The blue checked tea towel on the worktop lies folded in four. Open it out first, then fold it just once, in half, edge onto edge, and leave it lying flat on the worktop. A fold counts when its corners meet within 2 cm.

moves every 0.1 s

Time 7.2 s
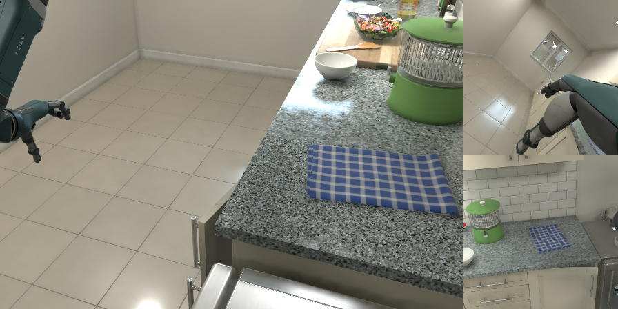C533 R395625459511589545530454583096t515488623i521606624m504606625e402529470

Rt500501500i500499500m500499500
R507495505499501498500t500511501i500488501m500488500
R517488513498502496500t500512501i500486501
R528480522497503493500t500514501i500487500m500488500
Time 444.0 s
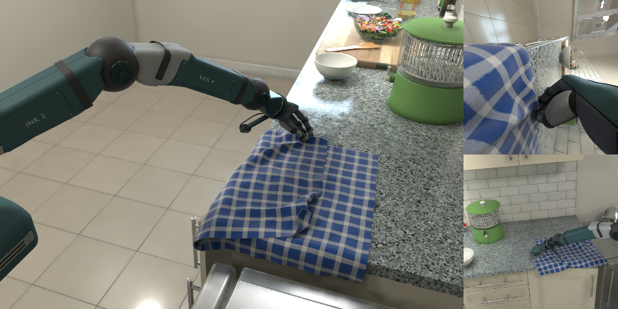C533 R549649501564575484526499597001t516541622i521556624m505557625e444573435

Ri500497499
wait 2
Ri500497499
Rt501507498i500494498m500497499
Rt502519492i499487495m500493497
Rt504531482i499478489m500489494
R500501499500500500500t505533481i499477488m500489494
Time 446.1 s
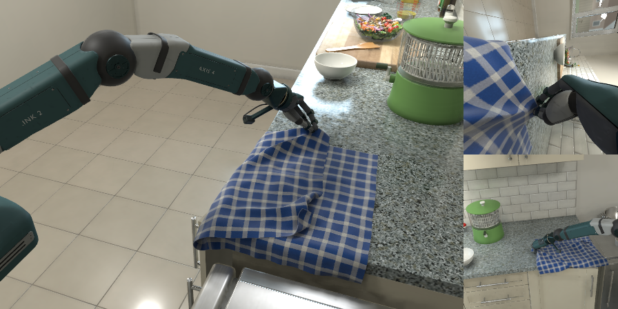C533 R552641498565574483528497596000t515546622i522557626m504547622e443569433

R509489492500502499500
R506493495i498484494
hold
hold
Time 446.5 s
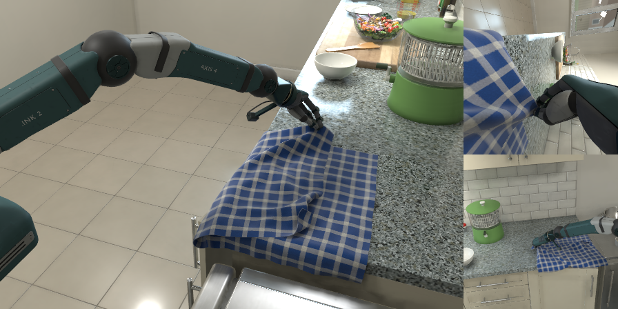C533 R554638496565574482529497596000t514546622i521556626m504547622e444569432

Rt503513494
hold
R500500500500500500500
hold
R501497499
R503490497500500499500
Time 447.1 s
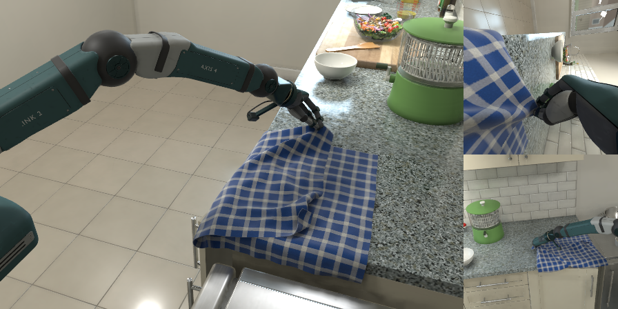C533 R554637496565574482529497596000t514546622i521556626m504547622e444569432

R506484494500500498500
R508482492500500497500
R510484491500501497500
R512486491500501497500
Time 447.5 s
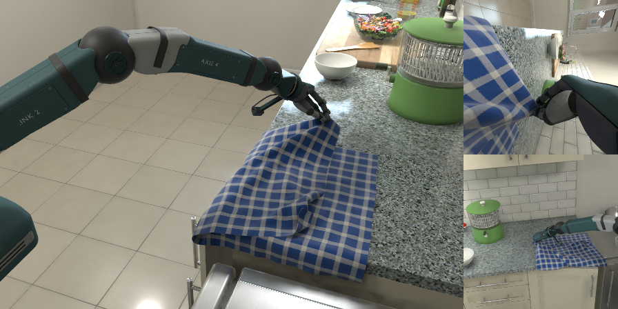C533 R558631493568571482530496595000t514546622i521556626m504547622e444567430

R513489490499501497500
R515493489499501497500
R517496489499501497500
R519498490500501497500
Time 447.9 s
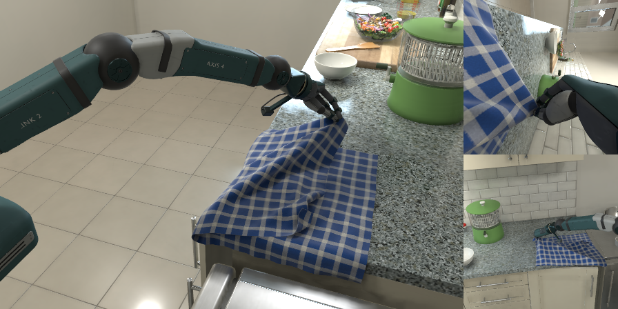C533 R564628488570568480531496595000t514546622i521556626m504547622e446569428

R519498490500501497500
R518498490500501497500
R515498491499501498500
hold
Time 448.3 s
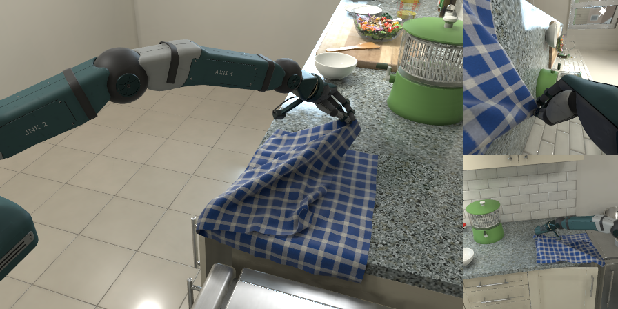C533 R571627485572566478532496595000t514546622i521556626m504547622e449575427

hold
R500500500
hold
hold
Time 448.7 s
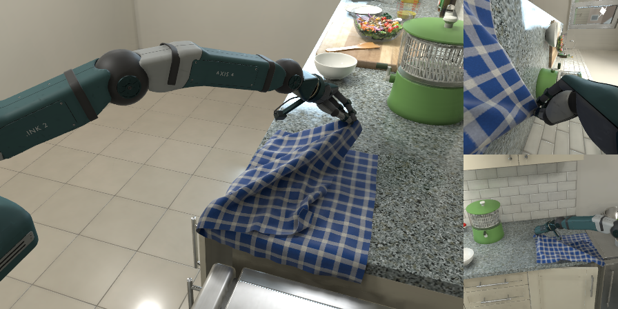C533 R571627485572566478532496595000t514546622i521556626m504547622e449576427

hold
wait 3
R505501497
R511503493499501499500
R515507491499501499500
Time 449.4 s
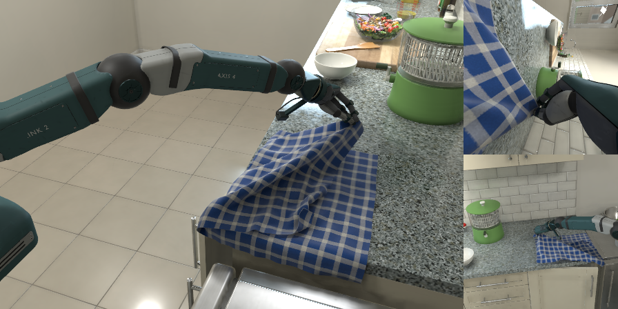C533 R573627483572565478533496594000t514546622i521556626m504547622e451579427

R516507491499501498500
R514508491500501498500t503515493i499484493m500499499
R513509492500501497500t503513494i499485494m501500500
R511511493501501496500
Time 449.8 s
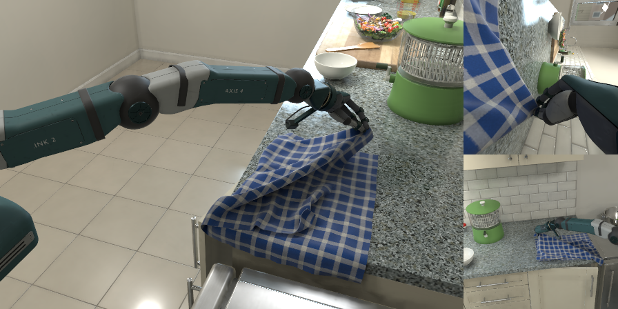C533 R579631480574563476534496594000t515546622i523556626m504547622e454589426

R510512494502501495500t502515493i497484493
R509512494502501494500t502514494i497485494
R509511494502501495500m499500500
R506508496i499485494
